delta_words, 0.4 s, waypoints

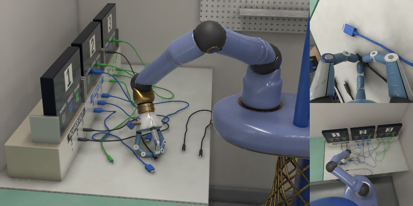R 4 841 1378, 18 85 -50, -30 53 79, 12, tips 0 -17 132, 12 4 132, -12 4 132. Base. Camera 1645, 0 42 91, 100 -1 0

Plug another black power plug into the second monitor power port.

R right 2 up 4 near 1 tipaway 0 close 12t500504499i495500497m504501498 B500500500
